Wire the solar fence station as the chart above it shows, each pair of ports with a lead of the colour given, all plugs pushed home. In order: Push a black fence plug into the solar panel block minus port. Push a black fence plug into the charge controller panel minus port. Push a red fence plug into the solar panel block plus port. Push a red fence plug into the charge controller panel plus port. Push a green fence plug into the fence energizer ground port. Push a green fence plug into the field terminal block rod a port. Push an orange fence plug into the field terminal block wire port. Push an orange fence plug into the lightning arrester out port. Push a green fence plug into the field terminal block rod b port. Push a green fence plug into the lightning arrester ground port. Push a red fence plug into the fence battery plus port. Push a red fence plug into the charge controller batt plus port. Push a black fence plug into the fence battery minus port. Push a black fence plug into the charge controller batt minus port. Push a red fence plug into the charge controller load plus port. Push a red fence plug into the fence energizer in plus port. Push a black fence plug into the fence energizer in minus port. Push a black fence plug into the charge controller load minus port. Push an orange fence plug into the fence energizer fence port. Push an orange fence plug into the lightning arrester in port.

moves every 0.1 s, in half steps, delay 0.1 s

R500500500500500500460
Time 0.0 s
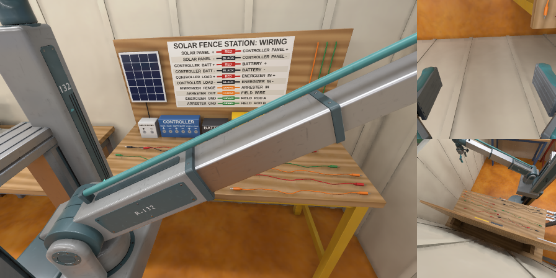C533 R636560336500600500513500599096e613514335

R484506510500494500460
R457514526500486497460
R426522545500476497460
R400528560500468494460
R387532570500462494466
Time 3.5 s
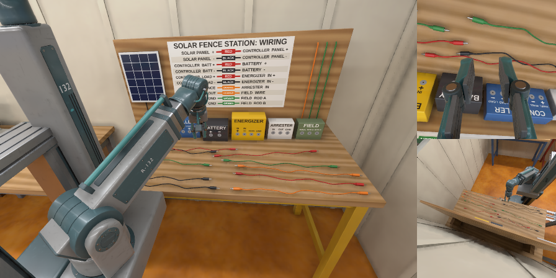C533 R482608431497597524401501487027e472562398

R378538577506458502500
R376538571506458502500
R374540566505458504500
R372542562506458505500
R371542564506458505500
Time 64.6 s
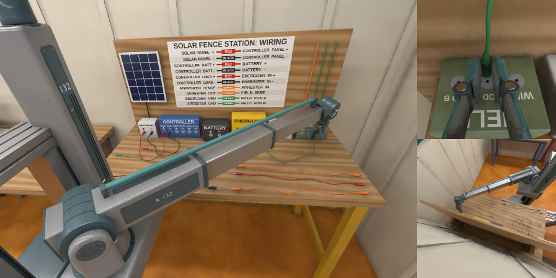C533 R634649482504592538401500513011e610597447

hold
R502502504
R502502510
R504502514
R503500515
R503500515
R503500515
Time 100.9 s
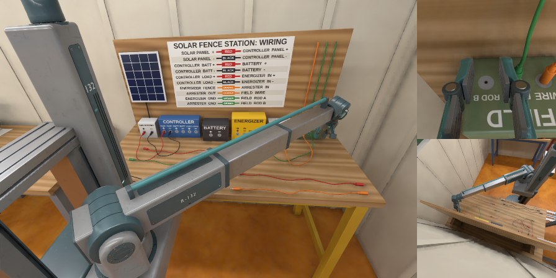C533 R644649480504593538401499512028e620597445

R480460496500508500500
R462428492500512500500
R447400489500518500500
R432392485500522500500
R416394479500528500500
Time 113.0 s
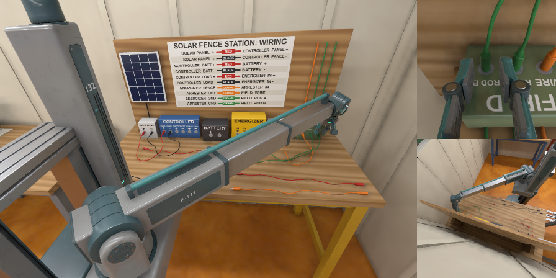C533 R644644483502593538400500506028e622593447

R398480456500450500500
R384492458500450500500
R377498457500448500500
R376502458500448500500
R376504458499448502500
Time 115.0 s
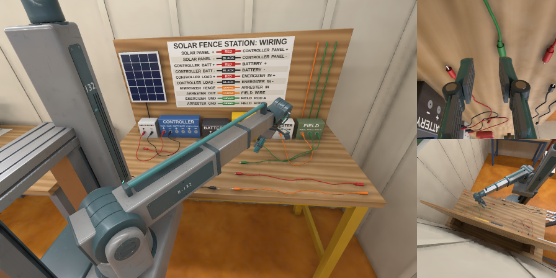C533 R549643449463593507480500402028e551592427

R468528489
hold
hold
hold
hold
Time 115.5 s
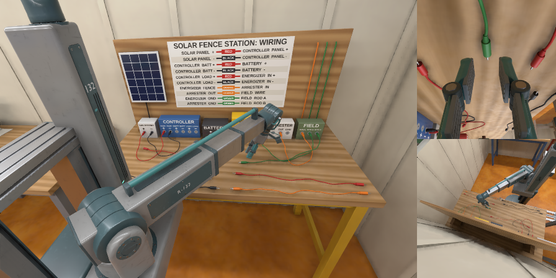C533 R542648446463593502494500400028e545596427

R486520501499498502500
R476540501500494500500
R473552501
R480552502500496500500
R489544501
R496534502500498500500
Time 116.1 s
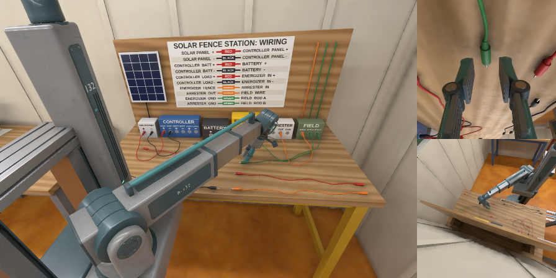C533 R538655446462593501497500400028e542602427

R500522500
hold
hold
R500500500500500500472
hold
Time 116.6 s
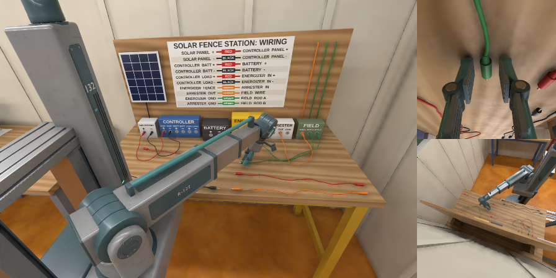C533 R538660446462593501498500400028e541606428

hold
hold
hold
hold
hold
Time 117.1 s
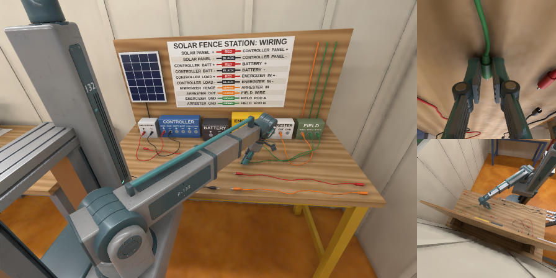C533 R537659446462593500498500400012e541606428

hold
hold
hold
R507470504500510500500
R515440507500520500500
R528418513500534500500
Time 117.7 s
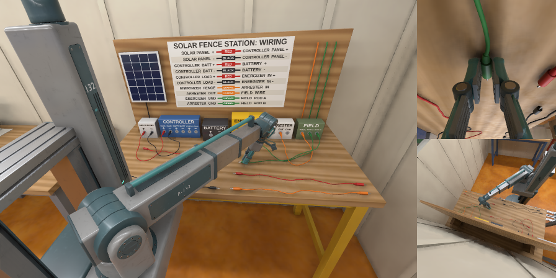C533 R538657447462593501495500400011e541605428

R541416516500542500500
R556436523500548500500
R569460529502550501500
R578482532502550501500
R584494531500550500500
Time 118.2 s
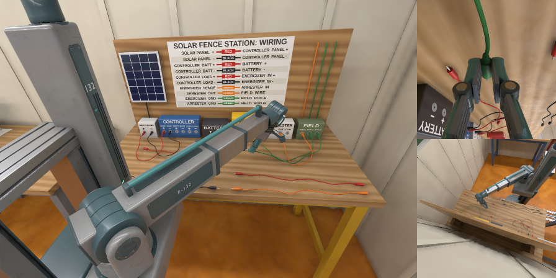C533 R548644451464593513466500406011e548593426

R584496531500550500500
R585498532500552500500
R585498535500552500500
R587500534500552500500
R585500535501550498500
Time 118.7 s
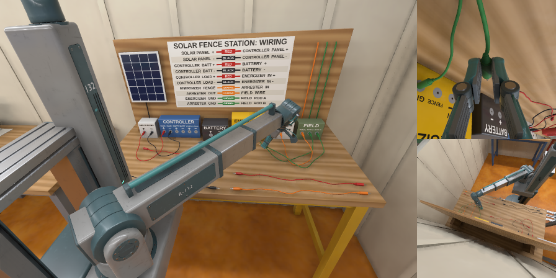C533 R565643457471592524435499424011e561592427

R583500535501550498500
R581498537501550498500
R583498535500552500500
R583498535500552500500
R581498537500552500500
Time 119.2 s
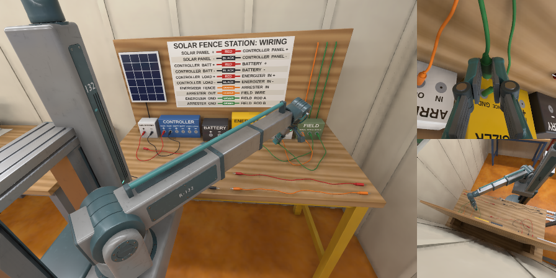C533 R582643464481592533412499452011e572592430

R581498537500550500500
R578500537500550500500
R573506543501550498500
R566514552500550497500
R549524562500546497500
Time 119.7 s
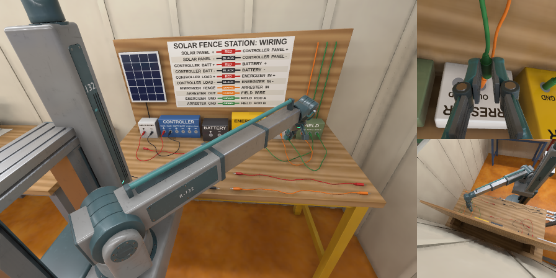C533 R598644472494592538401499486011e581592435

R534532565500542500500
R519532558500532500500
R510526545500522500500
R504516529500514500500
hold
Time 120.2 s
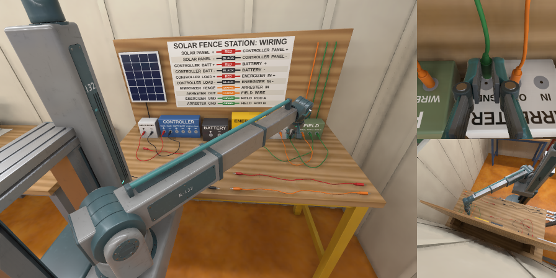C533 R604649483503593538400499509011e583597446

hold
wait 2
R502500504
R504500508
R504498514
R503498515
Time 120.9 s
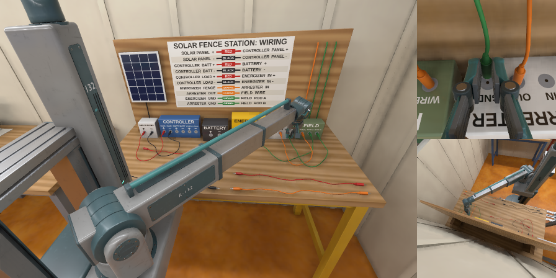C533 R605650485504593538401499512011e583598448

R503500515
R503500515
R503500513
hold
R502500507501500498500
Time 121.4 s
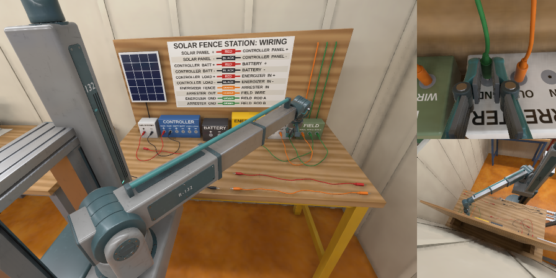C533 R605650488504593537401499512011e584598451

hold
hold
R502500510
R501500517
R502502523
R501502524
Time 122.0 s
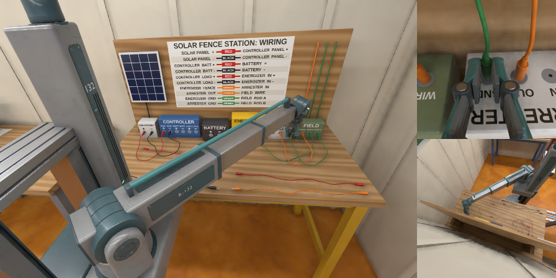C533 R605650489504593537401500512011e584598452

R502502523
R500502518
R500502506
R500500494
R501500493
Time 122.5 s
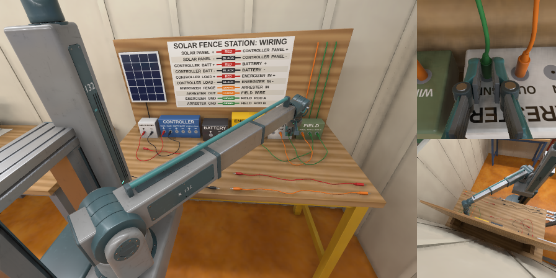C533 R605650491504593537401500512011e584598454

hold
hold
R498500496500500500516
hold
hold
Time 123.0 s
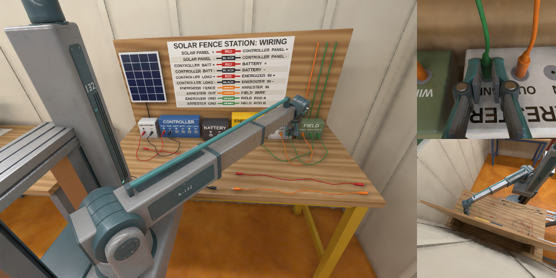C533 R605650491504592538401500512011e583598453

hold
hold
R500500500
R500494497
R494472485500508500500
R486450473500518500500
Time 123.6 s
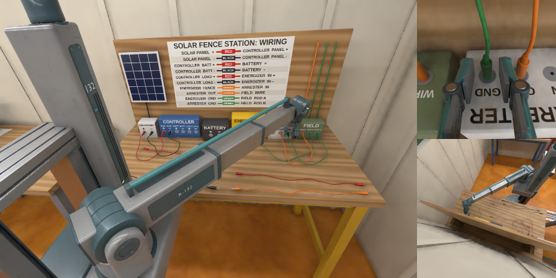C533 R605650490504592538401500512028e583598452

R465440468500530500500
R442448470500540500500
R420470477500546500500
R408486483500550500500
R399498486500552500500
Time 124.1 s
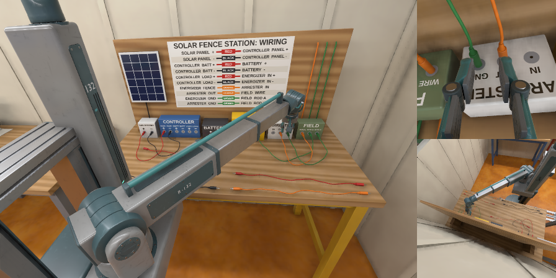C533 R597640484512593536405500532027e572590447

R398502488500552500500
R398502490500550500500
R401502490500550500500
R398502490500550500500
R400504489500550500500
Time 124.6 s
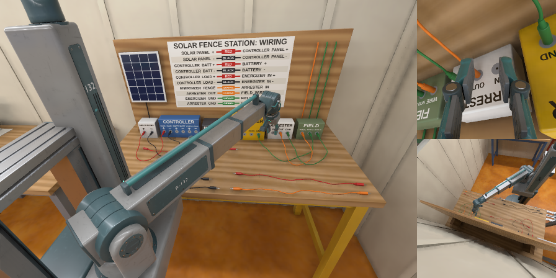C533 R579640482523592530420500560027e546590447

R401502487500550500500
R401502490500552500500
R400502492500552500500
R401502493500552500500
R401502490500550500500
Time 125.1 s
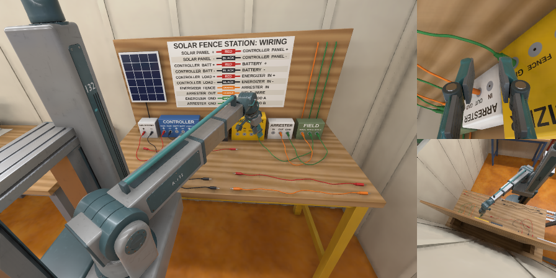C533 R558641480532592521447500585027e523590449

R401500487500550500500
R398500488500550500500
R397500489500550500500
R398508490500550500500
R404518490500550503500
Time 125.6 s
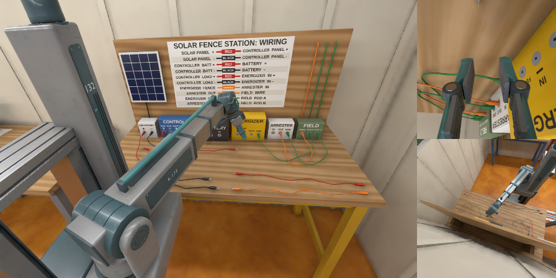C533 R536641477538592507483500599027e503590452

R421534491500546503500
R438546493499538502500
R461538496500526500500
hold
hold
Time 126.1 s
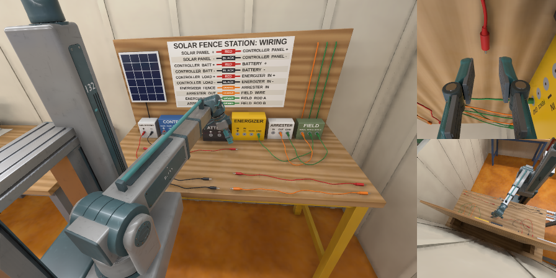C533 R520647476538592495512500599027e490596456

hold
hold
hold
R511520499500496500500
R523540498500494500500
R525552498500492500500
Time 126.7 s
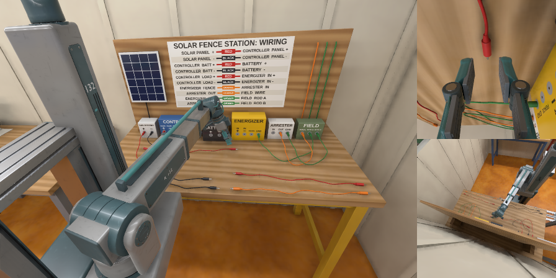C533 R520648476538592495514500599027e489597456

R521552500
R511544499
R504534498
R501522498
hold
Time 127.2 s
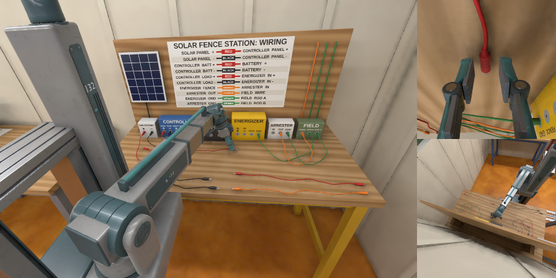C533 R523658475538592496511500599028e492605455

hold
R500500500500500500472
hold
hold
hold
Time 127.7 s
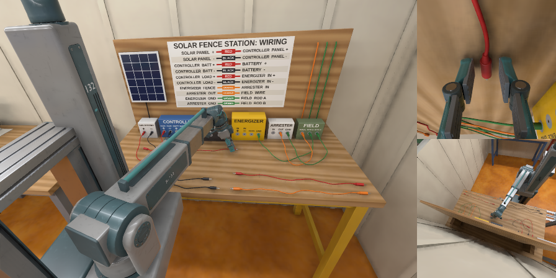C533 R523659475538592496511500599028e492606455

hold
hold
hold
hold
hold
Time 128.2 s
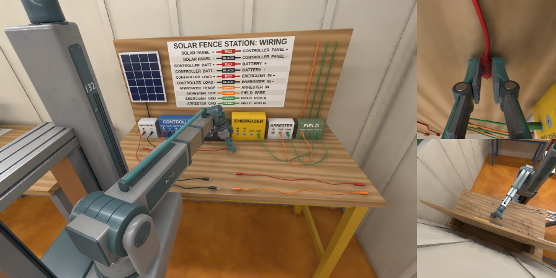C533 R523659475538592496511500599011e492606455

hold
R494470500500490500500
R487440503500480500500
R476418504500466500500
R469418506500458500500
R464438506500452500500
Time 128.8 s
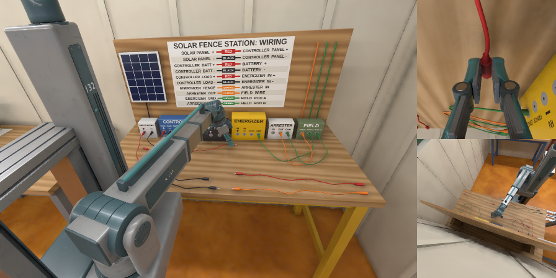C533 R521650476538593501499500600011e491600453

R462460505500448500500
R459480502500448500500
R459490502500448500500
R456496502500448500500
R458498504500448500500
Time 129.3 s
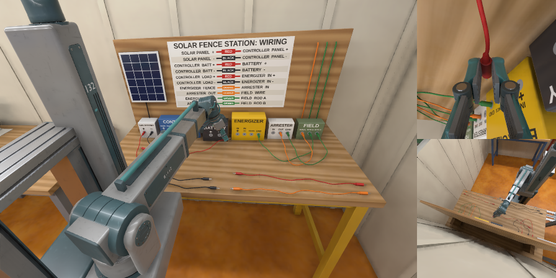C533 R513643477535593514464500593011e485593447

R459498502500448500500
R460498501500448500500
R460498501502448501500
R460500501502448501500
R460500501500448500500
